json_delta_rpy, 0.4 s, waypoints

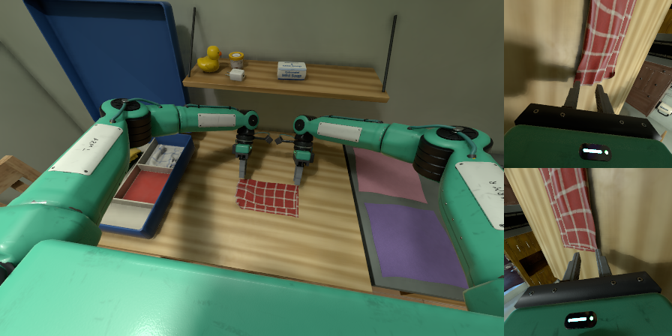R 563 -99 49, -59 0 -81, 81 0 -59, 30. L 563 115 49, -59 -1 -81, -81 0 59, 30. Base. Head 9 52. Camera 132 12 646, 61 9 -79, 15 -99 0

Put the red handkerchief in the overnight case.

{"right": {"position": {"x": -0.2, "y": -9.1, "z": 35.0}, "rotation": {"roll": 0.1, "pitch": -8.1, "yaw": 0.0}}, "left": {"position": {"x": 0.1, "y": 1.8, "z": 26.0}, "rotation": {"roll": -0.1, "pitch": -7.3, "yaw": 0.0}}, "head": {"pan": -0.2, "tilt": 0.0}}
